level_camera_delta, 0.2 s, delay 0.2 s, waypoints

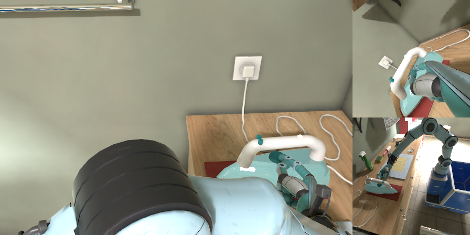R 218 584 568, -67 18 72, 74 21 63, 0, tips 39 93 112, 33 127 146, 6 48 76, -12 45 70, -26 44 65. Camera 680, 0 60 80, 100 0 0

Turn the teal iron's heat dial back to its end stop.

R504504506499500501500t501499500i496508497m500500500r500500500l500500500
